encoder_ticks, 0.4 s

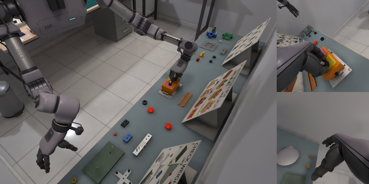R joints 28 1 97 140 111 -110, 562 -289 1038, 11 -1 -99, 4 -100 2, 96, tips 15 -12 123, 26 105 124, 5 106 125, -16 106 122, -40 102 103. L joints 18 41 61 75 -95 -104, 410 506 885, 1 0 -100, -7 100 0, 23, tips 17 -27 124, 22 -65 125, 5 -65 124, -12 -43 56, -28 -40 51. Torso joints 576. Base. Camera 988 -228 1720, -55 41 -73, 62 79 -2
2365,2062,3157,3645,3312,791,96,15,-12,123,26,105,124,5,106,125,-16,106,122,-40,102,103,2255,2515,2747,2898,967,862,23,17,-27,124,22,-65,125,5,-65,124,-12,-43,56,-28,-40,51,576,0,0,2048

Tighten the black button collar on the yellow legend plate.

2366,2063,3157,3646,3312,791,96,15,-12,123,26,105,124,5,106,125,-16,106,122,-40,102,103,2315,2483,2681,2827,898,752,8,17,-64,109,20,-46,118,5,-50,118,-12,-42,56,-27,-40,51,576,0,0,2048
